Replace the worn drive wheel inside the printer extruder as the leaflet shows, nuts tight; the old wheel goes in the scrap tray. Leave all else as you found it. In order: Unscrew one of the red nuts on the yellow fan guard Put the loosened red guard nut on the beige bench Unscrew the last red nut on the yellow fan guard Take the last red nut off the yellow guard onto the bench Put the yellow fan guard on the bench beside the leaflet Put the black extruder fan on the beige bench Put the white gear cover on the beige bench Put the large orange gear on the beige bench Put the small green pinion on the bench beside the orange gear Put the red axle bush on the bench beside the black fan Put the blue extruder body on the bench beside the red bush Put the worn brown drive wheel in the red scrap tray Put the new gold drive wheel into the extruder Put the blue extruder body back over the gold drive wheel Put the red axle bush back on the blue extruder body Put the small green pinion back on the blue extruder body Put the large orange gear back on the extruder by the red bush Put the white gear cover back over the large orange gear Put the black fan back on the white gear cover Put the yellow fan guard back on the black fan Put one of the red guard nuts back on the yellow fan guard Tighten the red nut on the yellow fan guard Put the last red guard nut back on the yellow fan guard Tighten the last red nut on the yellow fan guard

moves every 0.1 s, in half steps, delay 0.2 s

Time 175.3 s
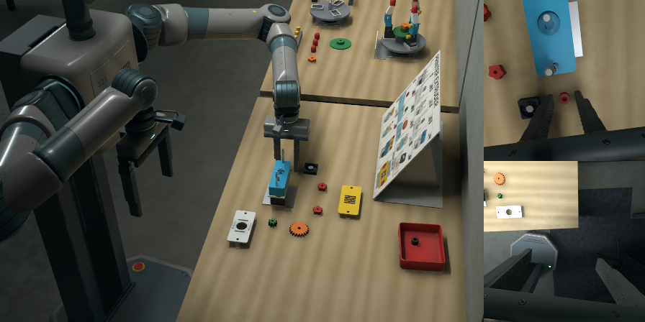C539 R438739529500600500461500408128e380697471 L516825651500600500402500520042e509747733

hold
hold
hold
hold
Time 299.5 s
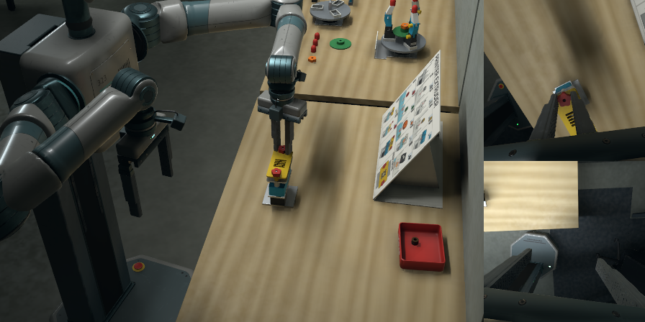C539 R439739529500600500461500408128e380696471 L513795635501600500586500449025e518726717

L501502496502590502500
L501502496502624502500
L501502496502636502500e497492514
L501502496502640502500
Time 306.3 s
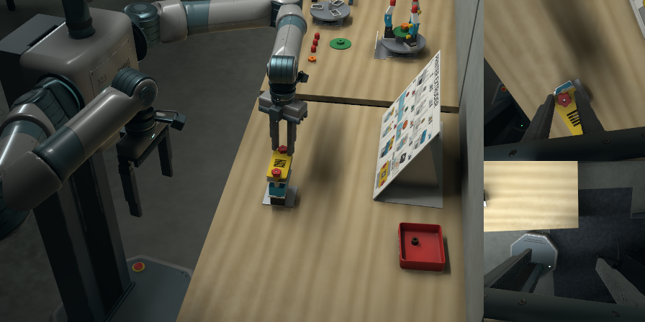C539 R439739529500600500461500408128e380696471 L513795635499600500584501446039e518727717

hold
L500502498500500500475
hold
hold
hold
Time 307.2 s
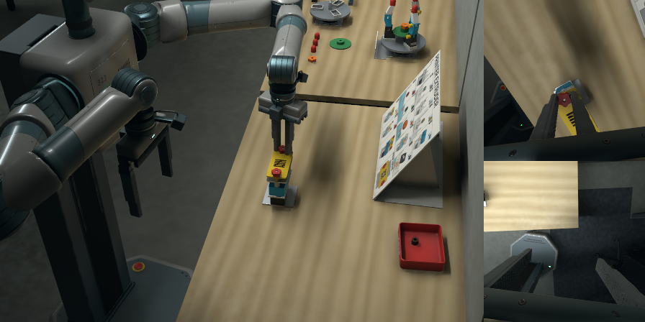C539 R438739529500600500461500408128e380696471 L513795635499600500582500442025e518727717

L503502497500636498500
L503502497500638500500
L503502497500640500500
L503502497500640500500e496494511
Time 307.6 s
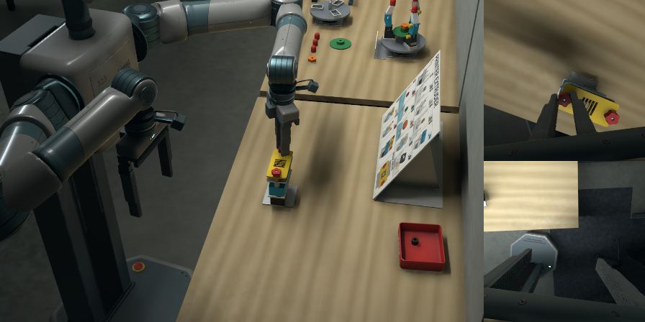C539 R438739529500600500461500408128e380696471 L513795635500600500522500402025e518726717

L503502497500640500500
L503502497500638500500
L503502497500638500500
L503502497500638500500e496490518
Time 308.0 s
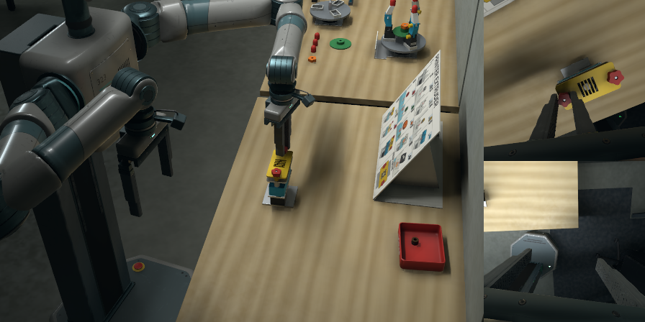C539 R439739529500600500461500408128e380695471 L513795635500600500443500418025e518725716

L503502497500640500500
L503502497500640500500
L503502497500640500500
L503502497500638502500
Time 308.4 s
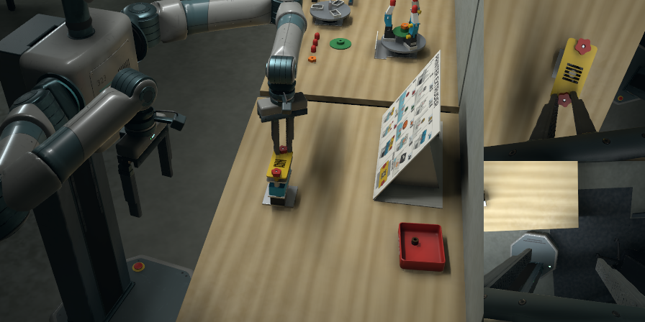C539 R438739529500600500461500408128e380696471 L513795634500600500403500475025e519724716

L503502497500638500500e496492511
L503502497502638500500
L503502497502640500500
L503502497502640500500
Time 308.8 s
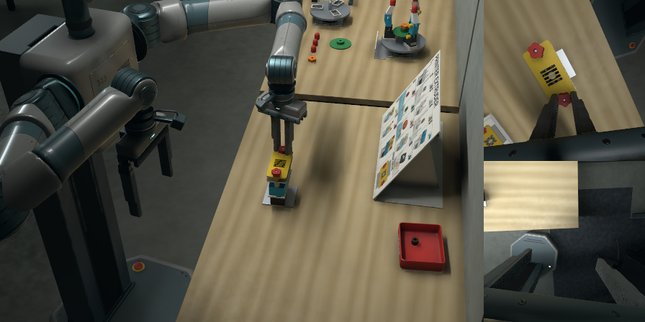C539 R438739529500600500461500408128e380696471 L513795634500600500421500562025e519724717

L503502497502640500500e497492516
L503502497502640500500
L503502497502636500500
L503502497502630500500
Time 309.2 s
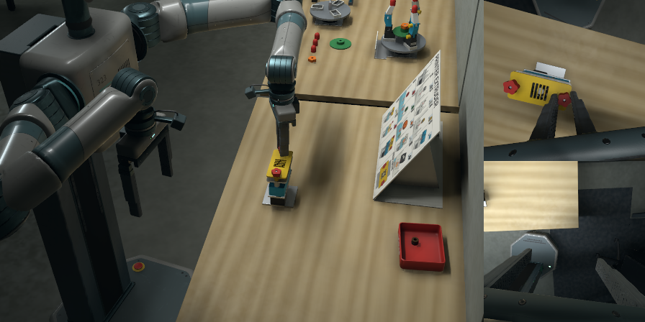C539 R438739529500600500461500408128e380696471 L513795635500600500492500600025e519723717

L503502497502620500500
L503502497502608500500e497492514
L503502497500594500500
L503502497500578500500
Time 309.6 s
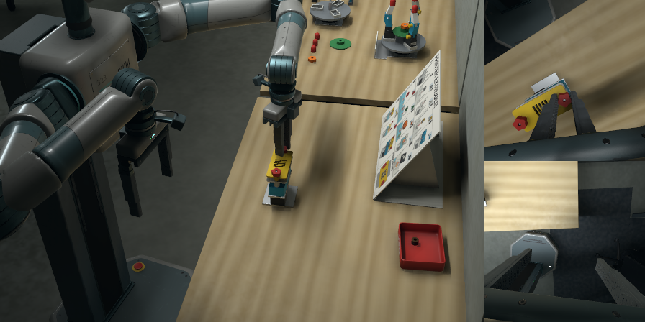C539 R438739529500600500461500408128e380696471 L513795635500600500562500579025e519722716

L500502498500560500500
L498502498500536500500
hold
hold
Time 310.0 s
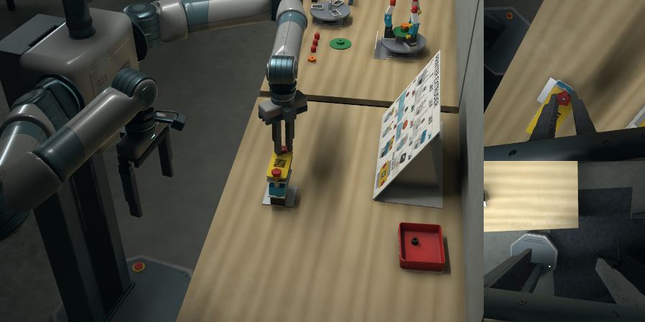C539 R439739529500600500461500408128e380696471 L513795634500600500589500546025e519721716

hold
L498502500502502500517
hold
hold
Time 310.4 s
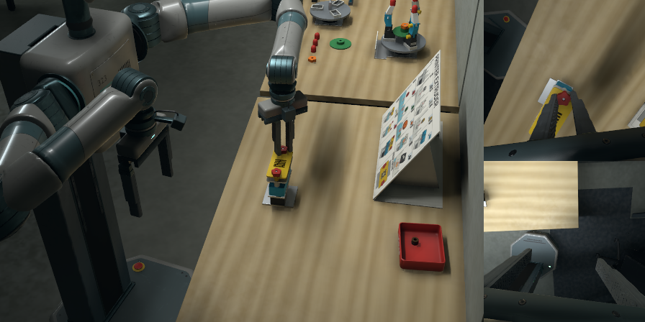C539 R439739529500600500461500408128e380696471 L513795634500600500591500542025e519721716

hold
hold
L503492497
L503478497
L501452496
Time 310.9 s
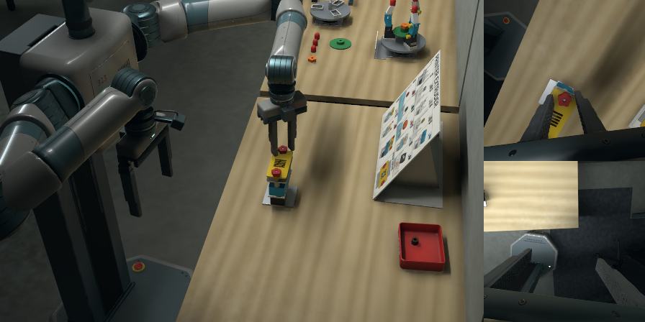C539 R438739529500600500461500408128e380696471 L513795635500600500591500542042e519721716

L499430496
L491416494e495450513
L480412490500500500538e495446503
L454420478e500450492
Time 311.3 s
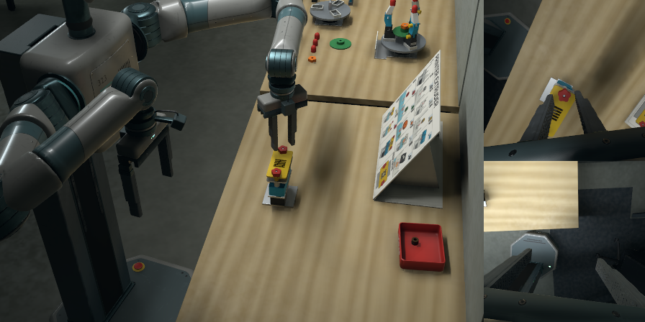C539 R439739529500600500461500408128e380696471 L513788634500600500591500542042e519718716

L426432466e504454472
L403444457e508456455
L393454453e509456440
L388460452e508456432
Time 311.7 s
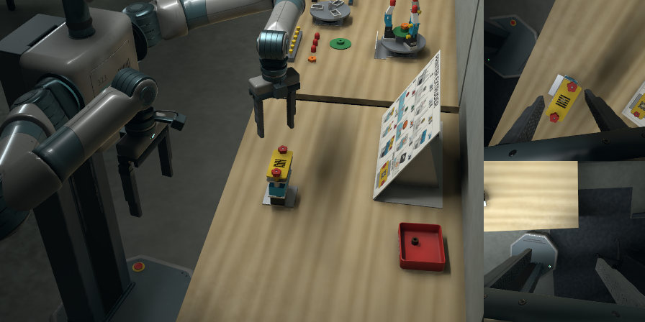C539 R438739529500600500461500408128e380696471 L508776633501600500591499542080e519709713

L386462451
L392462452
L401466456
L422474465
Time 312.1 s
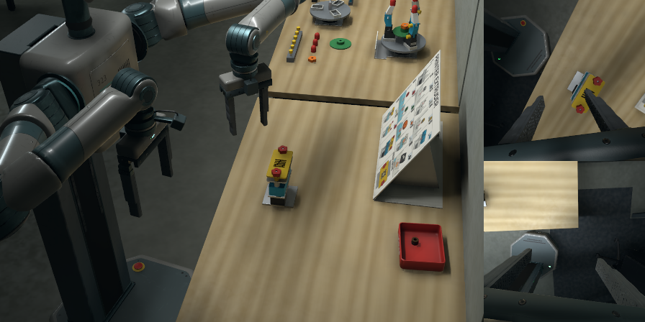C539 R438739529500600500461500408128e380696471 L490767625501600500591499542080e521701699

L446484476
L472492486
hold
hold
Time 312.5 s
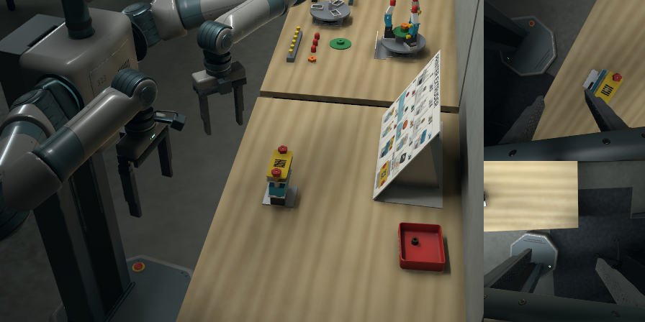C539 R438739529500600500461500408128e380696471 L472761618501600500591499542080e520694685

L501502496
hold
hold
hold
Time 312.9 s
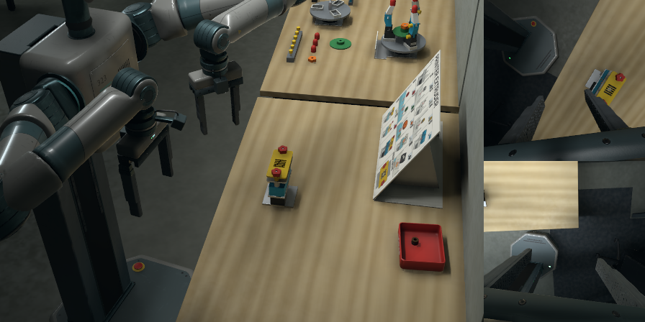C539 R439739529500600500461500408128e380696471 L471760618501600500591499542080e520694684

hold
hold
hold
hold
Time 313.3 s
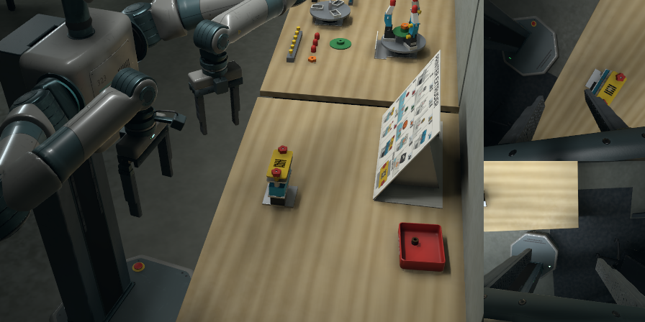C539 R438739529500600500461500408128e380696471 L471760618500600500591500542080e520694684

hold
hold
hold
hold
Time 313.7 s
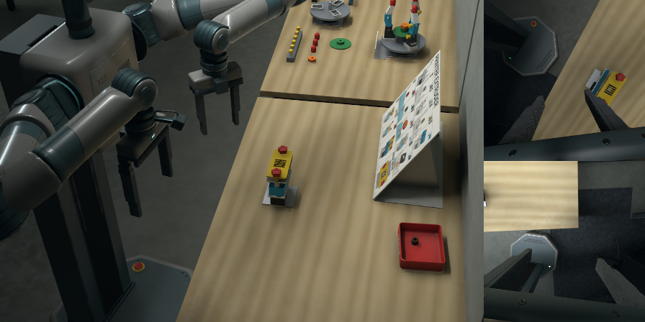C539 R439739529500600500461500408128e380696471 L471760618500600500591500542080e520694684

done
